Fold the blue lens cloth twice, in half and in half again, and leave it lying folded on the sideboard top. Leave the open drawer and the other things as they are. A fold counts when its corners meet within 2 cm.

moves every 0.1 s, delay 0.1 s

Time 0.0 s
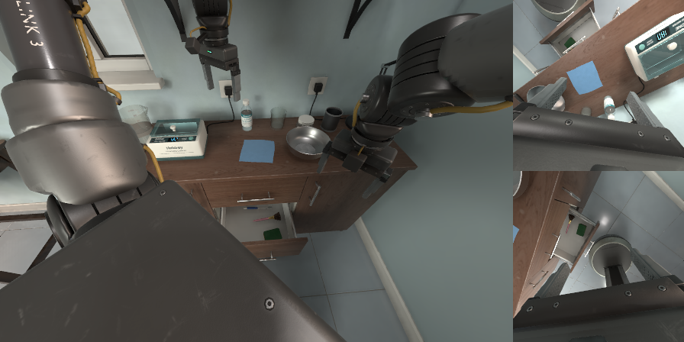C549 R554590317500600500577500436110e572488260 L473564382500600500423500564110e427486338

hold
R500502500 L500502500
R500509500e500509500 L500509500e500509500
R500517500e500518500 L500518500e500518500
R500525500e500524500 L500525500e500524500
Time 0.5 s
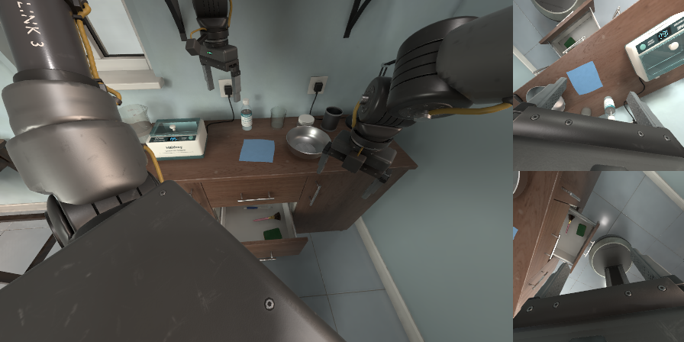C549 R554590317500600500577500436110e572487260 L473564383500600500423500564110e427485339

R500528500e501525502 L500528500e499525502
R500526499e501524502 L500525500e499524502
R500522500e500522500 L500522499e500522501
R500520500e500521499 L500520499e500521499
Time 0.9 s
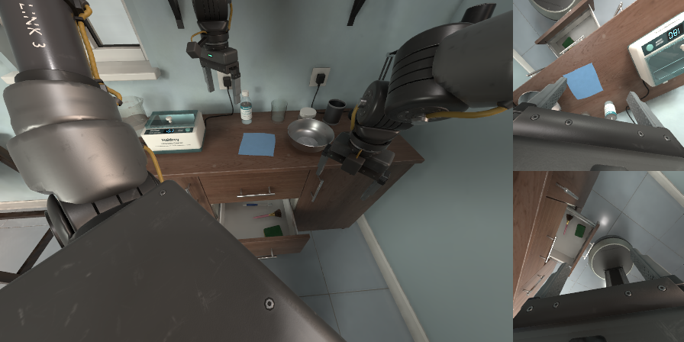C549 R554592316500600500577500436110e572488260 L473566383500600500423500564110e427486339

R500518500e499520499 L500518499e501520499
R500514500e499517497 L500513500e502517497
R500506500
hold
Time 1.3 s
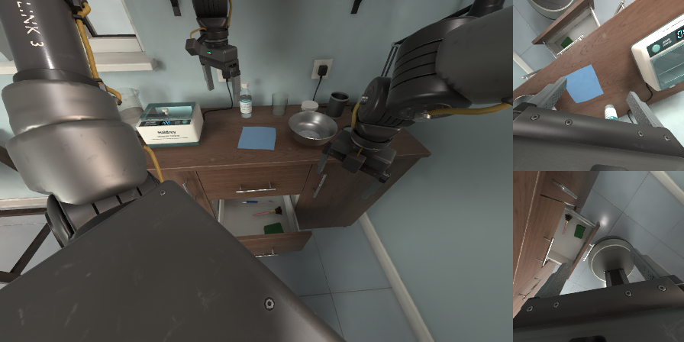C549 R554590317500600500577500436110e572488260 L473564382500600500423500564110e427486338

hold
L500501499
hold
L501501500500500500468
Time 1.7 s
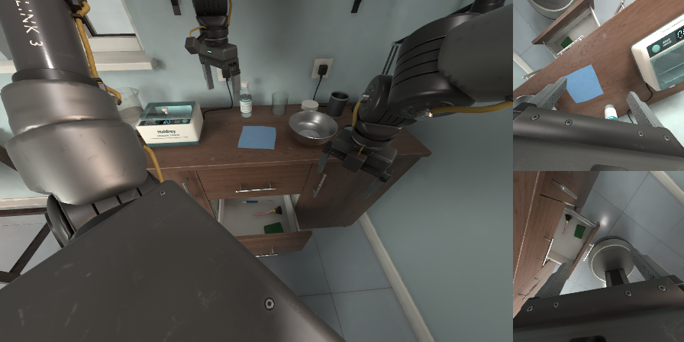C549 R554590317500600500577500436110e572488260 L473564382500600500423500564110e427486338

L504504504500506500500
L510508510500515500460
L516518518500524500460
L522528524500531500460e524515521
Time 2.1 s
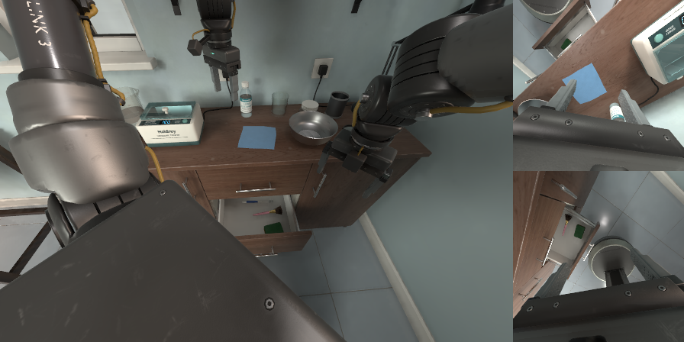C549 R554590317500600500577500436110e572488260 L475566385500600500433500574070e430487340

L524537527500535500467e525524528
L524542527501536500500e524529529
L522543524501534499500e523529526
L520541521500530499500e521530523
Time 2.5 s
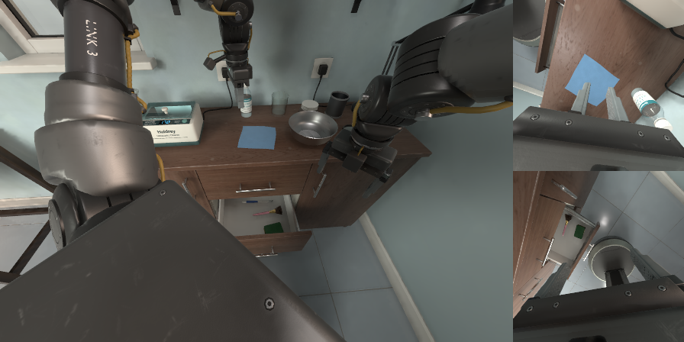C549 R554590316500600500577500436110e572488260 L485582396500600500476500597030e441495350

L516533517500523500500e518524517
L512526512501517500500
L507515507501510500500
hold
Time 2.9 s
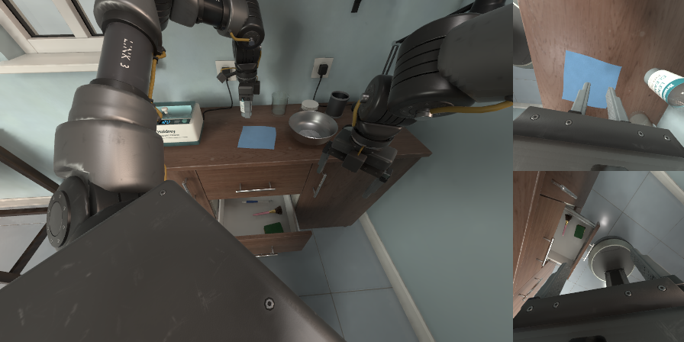C549 R554590316500600500577500436110e572488259 L490595402500600500506500600030e449505357

hold
hold
hold
L509512508
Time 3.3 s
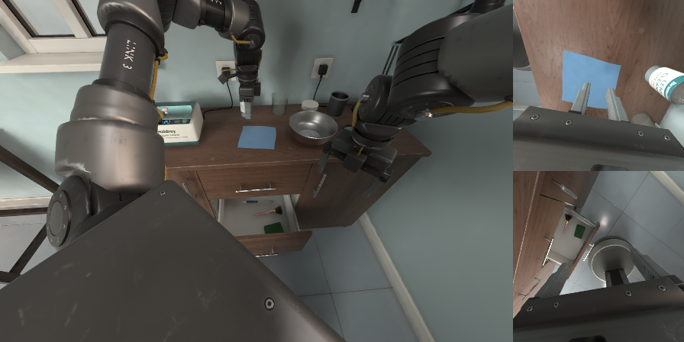C549 R554590317500600500577500436110e572488260 L491595403500600500508500600030e450505358

L517524517
L521534522
L521536521
L516533516
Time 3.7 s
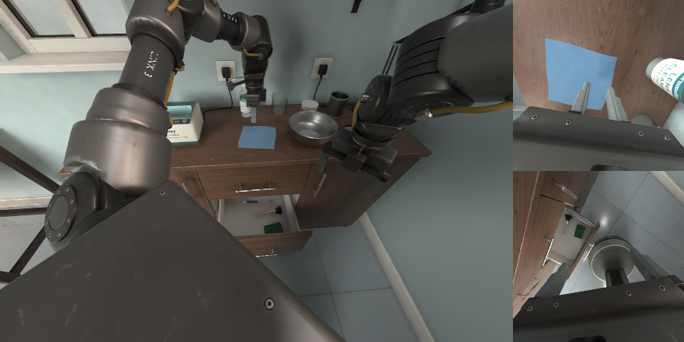C549 R554590317500600500577500436110e572488260 L496603408499600500507500600030e458512361

L510526509
L504519504
L502514501
L500508500
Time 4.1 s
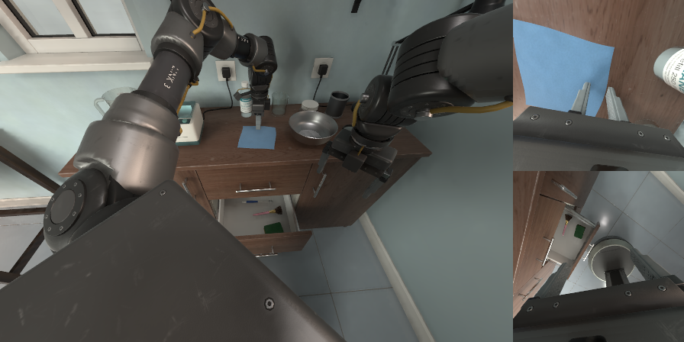C549 R554590317500600500577500436110e572488260 L501615413500600500507500600030e466521364

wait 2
L500501500
hold
L500503500
L500504500
hold
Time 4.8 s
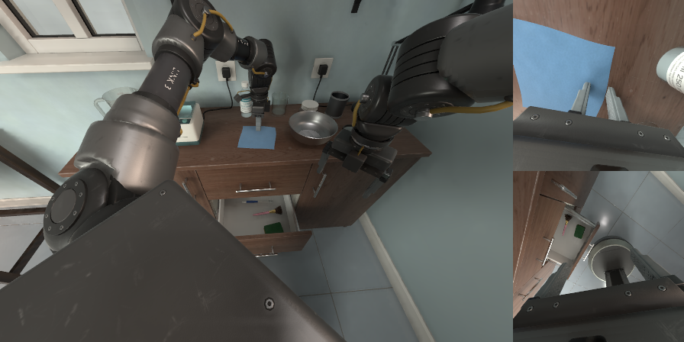C549 R554590317500600500577500436110e572488260 L501616413500600500507500600030e465522365

hold
L500504500500501500493
L500503499500501500490
L500503498500500500490
L500503499500500500490
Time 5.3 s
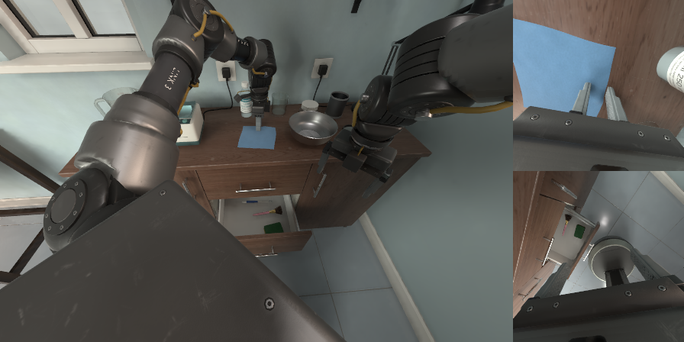C549 R554590317500600500577500436110e572488260 L501617413500600500508500600028e465522365

L500503499500500500500
L500503498500500500490
L499503499500500500497
L499503499500500500500
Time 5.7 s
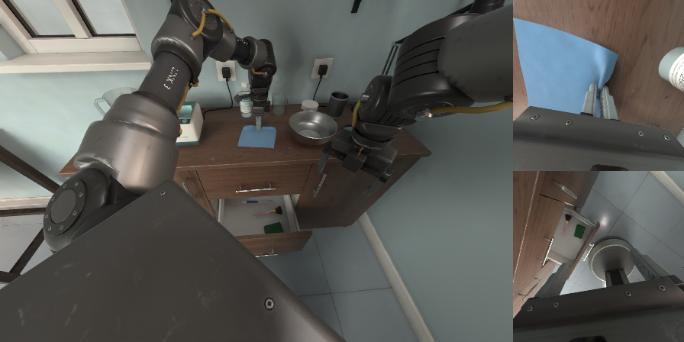C549 R554590317500600500577500436110e572488260 L501616412500600500508500600008e465522365

L499503499
L499502498
L499497497
L499492496
